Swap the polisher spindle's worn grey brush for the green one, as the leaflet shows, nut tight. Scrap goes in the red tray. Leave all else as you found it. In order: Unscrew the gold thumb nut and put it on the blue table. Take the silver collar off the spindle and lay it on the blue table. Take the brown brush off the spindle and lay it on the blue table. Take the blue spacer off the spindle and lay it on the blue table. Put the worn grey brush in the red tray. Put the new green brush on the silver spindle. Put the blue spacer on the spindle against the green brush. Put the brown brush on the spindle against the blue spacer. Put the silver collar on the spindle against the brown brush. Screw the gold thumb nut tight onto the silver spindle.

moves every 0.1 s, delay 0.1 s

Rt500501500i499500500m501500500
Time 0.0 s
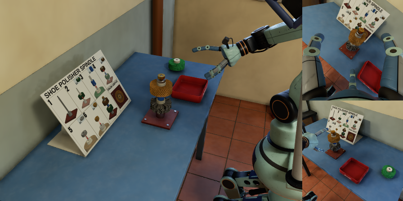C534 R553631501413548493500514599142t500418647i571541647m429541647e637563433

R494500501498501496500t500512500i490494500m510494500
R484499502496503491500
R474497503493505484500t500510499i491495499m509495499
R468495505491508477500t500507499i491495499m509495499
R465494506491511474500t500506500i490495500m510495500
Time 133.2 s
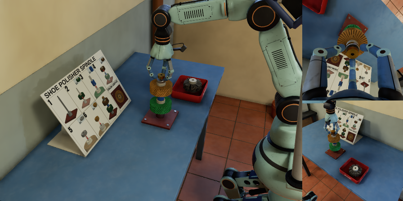C534 R510643506500600500477500403042t500471646i525515646m475514646e593569481

R500500500500446500500
R499500500500446500500
R500500500500446500500
R500500500501449500500t500504500i496498500m504498500
R500500500501468500500
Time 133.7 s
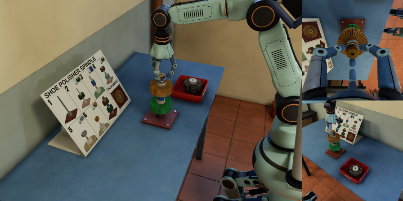C534 R510643506500600500576500435041t500472646i525514646m475514646e592569481

R500500500500488500500
Rt500504500i496498500m504498500
R500500501500499500500
R500500500500498500500t500504500i496498500m504498500
Rt500504500i496498500m499500500
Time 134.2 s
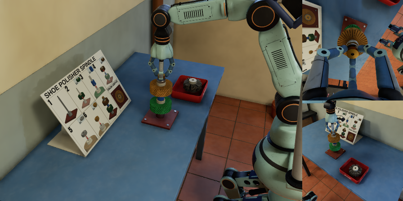C534 R510643507500600500584500445029t500477646i519511646m480511647e592569481

R501500500500499500500t500499500i496498500m499500500
R501500500500502500500t500503499i496497498m506497498
R500500500500522500500t500511495i487492493m517491492
R500500500500543500500t500516493i483490490m520489490
R500499500500552500500t500516492i481491489m519488489
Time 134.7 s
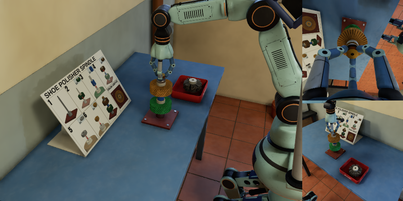C534 R510643506500600500563500422025t500479646i518508646m483511646e592569481

R500499500500555500500t500517492i478490488m520486488
R500499500500555500500t500519491i476489486m522484486
R500499500500554500500t500519490i475489484m523483484
R500499500500554500500
R500499500500555500500m523482484
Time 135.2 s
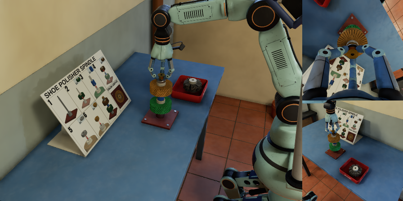C534 R510643506500600500465500406024t500480645i517508646m483511646e592569481

R500499501500554500500
R499499501500554500500
R499499501500555500500
R500499501500555500500
R500499501500554500500i474490485
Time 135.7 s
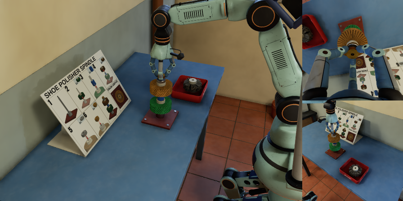C534 R510643506500600500402500481024t500480645i517508645m483511646e592569481

R500499501500554500500
R500499501500554500500m522481484
R500499502500555500500
R501499502500555500500
R501499502500555500500
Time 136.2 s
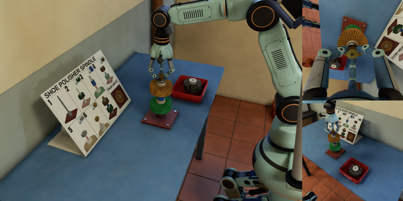C534 R510643506500600500433500574024t500480645i517508646m482510646e592569481

R501499501500555500500
R501499501500554500500
R502499501500555500500
R502499500500554500500
R502499500500555500500
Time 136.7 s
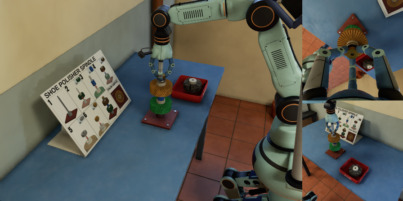C534 R510644507499600500520500598024t500480645i517508645m482510646e592569481

R501499500500554500500i474491484m522481484
R501499500500555500500
R501499500500555500500
R501499500500554500500
R501499499500551500500i476490485
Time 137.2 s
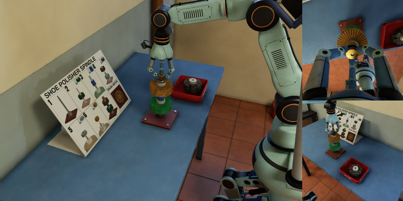C534 R510644507500600500597500525024t500480645i516509645m481509646e592569481

R501499499500532500500
R501499499500511500500
hold
hold
R500499499500499500500t500515493i482492490m519486489
R500499499500494500500t500505498i493497497m507495497
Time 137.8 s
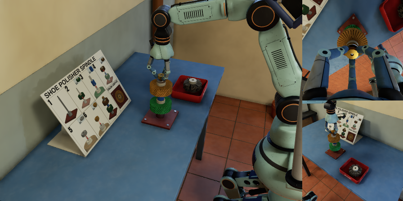C534 R510644507500600500600500496024t500479645i516509645m481509646e592569481

R500499499500476500500t500499500i501500500m499500500
R500500499500457500500t500497500i503501500m498501500
R500500499500447500500t500496500i504502500m496502500
R500500500500446500500t500494500i507504500m495504500
R500500500500446500500t500496500i508504500m496504500
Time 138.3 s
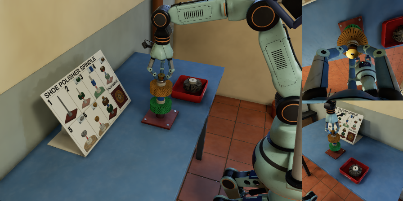C534 R510643507500600500582500557033t500475646i520511646m477511646e592569481

R500500500500446500500i505503500m498503500
R500500500500445500500t500499501i502501501
R500500500500446500500i500500501
R500501500500446500500
R500500500500446500500
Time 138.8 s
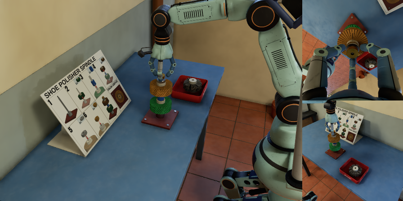C534 R510643507500600500494500600043t500471647i526515647m475514646e592569481

R500500500500447500500
R500500500500446500500
R500500500500446500500
R500500500500446500500
R500500500500446500500
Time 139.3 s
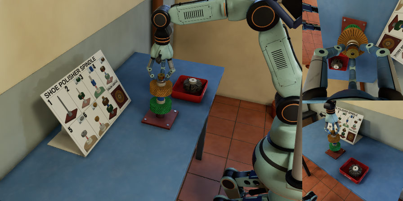C534 R510643507500600500412500547042t500471647i525515647m475514646e592569481

R500500500500447500500
R500500500500446500500
R500500500500446500500
R500500500500445500500
R500500500500446500500
